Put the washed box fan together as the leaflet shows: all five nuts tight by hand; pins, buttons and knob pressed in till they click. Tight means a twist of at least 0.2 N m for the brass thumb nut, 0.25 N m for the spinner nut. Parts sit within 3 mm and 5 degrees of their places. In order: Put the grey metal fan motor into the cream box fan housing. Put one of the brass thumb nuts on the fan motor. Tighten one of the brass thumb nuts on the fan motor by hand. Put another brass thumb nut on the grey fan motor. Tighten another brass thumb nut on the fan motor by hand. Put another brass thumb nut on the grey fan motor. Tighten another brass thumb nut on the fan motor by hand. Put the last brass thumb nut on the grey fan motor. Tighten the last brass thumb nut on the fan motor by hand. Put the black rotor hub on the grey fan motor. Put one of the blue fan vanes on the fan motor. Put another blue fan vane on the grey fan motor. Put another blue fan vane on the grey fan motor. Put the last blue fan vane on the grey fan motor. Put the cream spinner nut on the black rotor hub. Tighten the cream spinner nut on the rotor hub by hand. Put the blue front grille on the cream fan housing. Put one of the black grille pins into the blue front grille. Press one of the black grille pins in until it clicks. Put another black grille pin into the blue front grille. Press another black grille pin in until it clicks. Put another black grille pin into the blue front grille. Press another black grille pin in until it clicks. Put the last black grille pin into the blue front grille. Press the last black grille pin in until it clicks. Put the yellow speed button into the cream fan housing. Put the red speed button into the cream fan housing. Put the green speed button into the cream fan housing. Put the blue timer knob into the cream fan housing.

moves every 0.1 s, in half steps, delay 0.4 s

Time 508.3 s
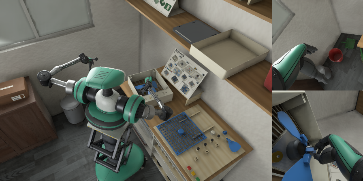C548 R533848585544579542466471589003t514537624i523559625m506551621r490543556l478541551e554808466 L394795585499600500498500400096t515512623i521394624m504394625r487393622l472396602e329749504

Rt500498500i499502500m500503500
Rt500498500i499502500m500503500
R500498500t501495500i500504500m500506501r500499501l500499501
Rm500508503r500499502
Ri500501500m500507503r500498506l500499504
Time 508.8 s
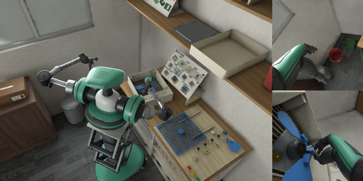C548 R533848585544579542466471589007t514535624i523561626m506553621r490543556l478541551e554808466 L394795585499600500498500400096t515512623i521394624m504394625r487393622l472396602e329749504

Rm500505503r500499504l501499504
Rm500503501r500499506l501499506
Rt501499501r500499505
Rr500499503l500500504
Rr500500502
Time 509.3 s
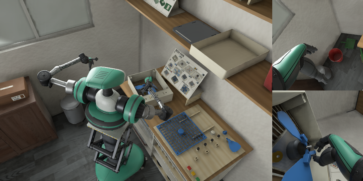C548 R533848585544579542466471589018t514530624i523564626m506562625r490541561l478540554e554808466 L394795585499600500498500400096t515512623i521394624m504394625r487393622l472396602e329749504

Rr500500501
Rm500501500
hold
Rt500498500i501502500m500503501
R500498500t500495500i501505500m500505501
Rm500504500
Ri500503500
R500498500
